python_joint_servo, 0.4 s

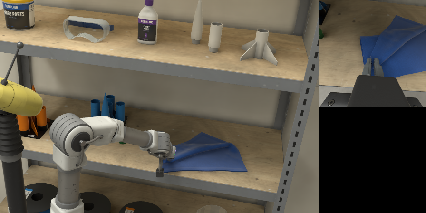R joints -15 -2 -6 123 55 31 -77, 471 169 29, 51 50 -70, 70 -71 0, 7. Torso joints 118. Camera -306 -872 930, 51 72 -47, 83 -55 6
arm.servo_j([-0.256, -0.033, -0.112, 2.149, 0.952, 0.547, -1.350])
arm.gripper.move(0.007)
torso.move(0.118)

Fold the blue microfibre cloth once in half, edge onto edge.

arm.servo_j([-0.254, -0.031, -0.115, 2.148, 0.959, 0.555, -1.367])
arm.gripper.move(0.036)
